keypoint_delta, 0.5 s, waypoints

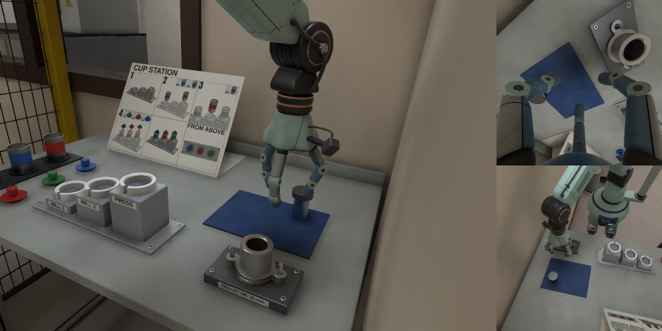R 83 281 535, 0 100 -1, -100 0 -7, 66, tips 0 -40 146, 35 21 146, -35 21 146. Camera 1259, 2 40 92, 100 -5 0

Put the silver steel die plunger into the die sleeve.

R553526604502499501502499501t500500500i500500500m499501500
